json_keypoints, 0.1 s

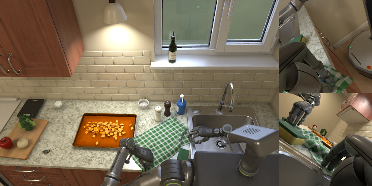R 588 90 910, 0 60 -80, 1 80 60, 44, tips 18 25 148, 25 87 149, 5 87 149, -15 87 145, -33 90 130. L 362 419 929, 0 0 -100, 2 100 0, 0, tips 17 -45 149, 26 -60 149, 5 -57 149, -15 -58 145, -33 -60 130. Camera -384 311 2292, 73 11 -68, 9 -99 -7
{"right": {"points": [588.0, 17.5, 1006.2, 587.8, 64.3, 891.1, 588.3, 115.5, 929.9], "thumb": [17.8, 24.7, 148.0], "index": [24.9, 86.6, 149.2], "middle": [5.1, 86.8, 149.2], "ring": [-14.6, 87.5, 144.8], "little": [-32.7, 89.6, 129.7]}, "left": {"points": [362.7, 418.7, 1048.6, 362.4, 429.1, 928.7, 362.0, 409.1, 928.6], "thumb": [17.5, -44.8, 149.0], "index": [25.6, -59.9, 149.5], "middle": [5.4, -57.4, 148.7], "ring": [-14.7, -57.8, 145.0], "little": [-33.2, -60.0, 129.8]}}

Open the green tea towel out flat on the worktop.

{"right": {"points": [588.1, 15.2, 1003.4, 588.3, 63.4, 889.0, 588.7, 113.9, 928.1], "thumb": [17.9, 25.5, 148.2], "index": [24.9, 86.4, 149.2], "middle": [5.0, 86.5, 149.8], "ring": [-14.5, 87.7, 144.8], "little": [-32.6, 89.7, 129.6]}, "left": {"points": [362.7, 418.7, 1048.3, 362.4, 429.0, 928.4, 362.0, 409.0, 928.3], "thumb": [18.8, -58.2, 145.1], "index": [24.6, -52.3, 146.7], "middle": [5.5, -56.2, 148.2], "ring": [-14.8, -57.7, 145.0], "little": [-33.1, -59.9, 129.8]}}
